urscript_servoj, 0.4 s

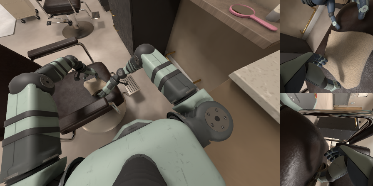R joints 97 -7 3 70 -61 -14 -119, 489 79 24, 40 58 -71, -73 67 14, 53, tips 12 7 104, 18 72 105, 3 73 105, -11 73 102. L joints 102 -1 11 48 -3 -45 -84, 636 138 38, 11 40 -91, -10 91 39, 66, tips 13 0 105, 18 -79 105, 4 -78 106, -11 -79 102. Torso joints 379. Camera 110 -26 632, 39 -19 -90, -43 -90 0
servoj([1.6919, -0.1300, 0.0603, 1.2227, -1.0676, -0.2390, -2.0733]) # right
rq_move(86) # right
set_thumb([0.012, 0.007, 0.104]) # right
set_index([0.018, 0.072, 0.105]) # right
set_middle([0.003, 0.073, 0.105]) # right
set_ring([-0.011, 0.073, 0.102]) # right
servoj([1.7786, -0.0166, 0.1938, 0.8403, -0.0549, -0.7781, -1.4597]) # left
rq_move(46) # left
set_thumb([0.013, 0.000, 0.105]) # left
set_index([0.018, -0.079, 0.105]) # left
set_middle([0.004, -0.078, 0.106]) # left
set_ring([-0.011, -0.079, 0.102]) # left
set_torso([0.379])

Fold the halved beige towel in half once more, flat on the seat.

servoj([1.6793, -0.1333, 0.0660, 1.1997, -1.0617, -0.2446, -2.0644]) # right
rq_move(85) # right
set_middle([0.003, 0.072, 0.105]) # right
servoj([1.8858, -0.0359, 0.1955, 0.9833, -0.0402, -0.7495, -1.4312]) # left
rq_move(11) # left
set_thumb([0.013, 0.005, 0.105]) # left
set_index([0.018, -0.085, 0.105]) # left
set_middle([0.004, -0.084, 0.106]) # left
set_ring([-0.011, -0.084, 0.102]) # left
